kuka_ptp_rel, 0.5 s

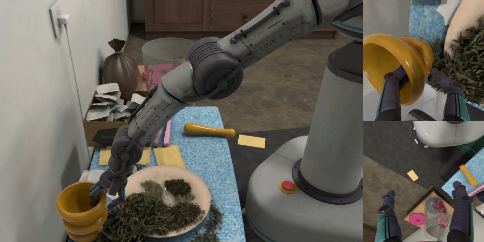R joints 136 13 11 129 -65 -18 -28, 261 -172 282, 0 0 -100, 0 100 0, 83, tips 0 -50 96, 8 49 97, -8 49 97. L joints 51 47 41 26 -21 -16 10, 291 517 68, 25 30 -92, -58 -71 -39, 20, tips 0 16 96, 8 -15 97, -8 -15 97. Torso joints 5. Camera -193 777 643, 57 -60 -56, -72 -69 0

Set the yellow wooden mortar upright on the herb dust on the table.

R: PTP_REL {A1 0.20, A2 0.13, A3 0.07, A4 0.12, A5 0.08, A6 -0.14, A7 -0.10}
L: PTP_REL {A1 0.92, A2 0.32, A3 -0.98, A4 0.60, A5 -0.27, A6 0.69, A7 0.80}
L: GRIP(8.8)
L: SET_thumb({thumb_x 0.0, thumb_y -3.0, thumb_z -0.3})
L: SET_index({index_x 0.0, index_y -1.0, index_z -0.4})
L: SET_middle({middle_x 0.0, middle_y 2.1, middle_z -0.3})
